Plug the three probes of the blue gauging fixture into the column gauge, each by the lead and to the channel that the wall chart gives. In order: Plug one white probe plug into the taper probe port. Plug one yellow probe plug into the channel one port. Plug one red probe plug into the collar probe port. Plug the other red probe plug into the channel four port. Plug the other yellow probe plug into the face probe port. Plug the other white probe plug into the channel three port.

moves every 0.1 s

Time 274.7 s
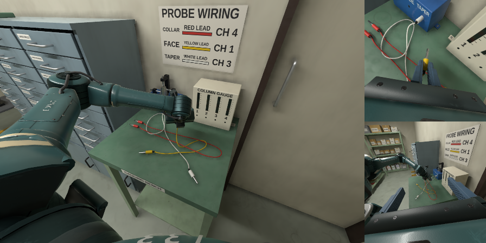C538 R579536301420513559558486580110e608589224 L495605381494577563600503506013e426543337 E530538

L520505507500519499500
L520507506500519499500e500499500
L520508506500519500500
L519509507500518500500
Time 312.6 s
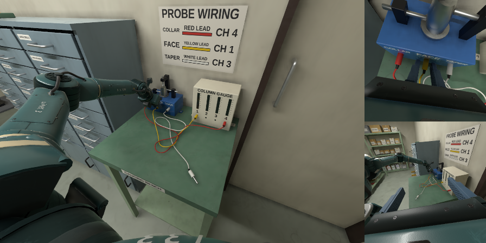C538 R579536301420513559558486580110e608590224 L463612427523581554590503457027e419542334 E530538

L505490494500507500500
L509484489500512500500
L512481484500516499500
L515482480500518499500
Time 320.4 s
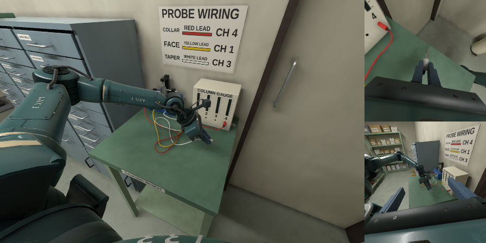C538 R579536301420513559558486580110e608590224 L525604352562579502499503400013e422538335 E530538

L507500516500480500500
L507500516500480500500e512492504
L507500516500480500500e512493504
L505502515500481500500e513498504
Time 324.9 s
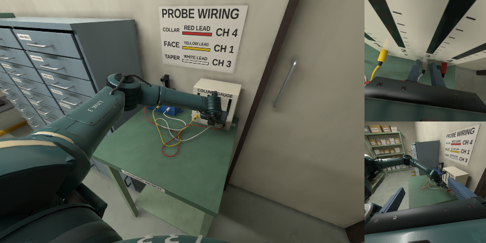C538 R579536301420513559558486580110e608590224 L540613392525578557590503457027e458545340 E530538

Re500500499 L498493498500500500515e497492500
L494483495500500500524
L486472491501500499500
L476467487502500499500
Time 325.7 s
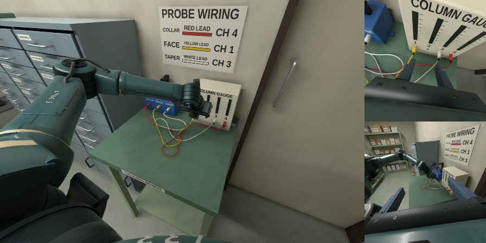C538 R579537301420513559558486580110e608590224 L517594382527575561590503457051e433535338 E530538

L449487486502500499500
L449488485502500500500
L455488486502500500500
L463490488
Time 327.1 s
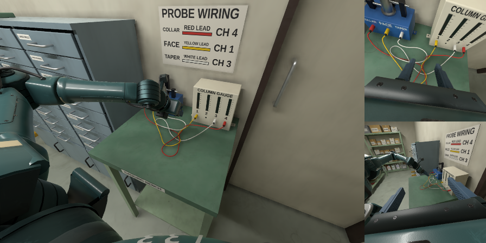C538 R579536301420513559558486580110e608589224 L491586374528572563590503457051e403536323 E530538

done
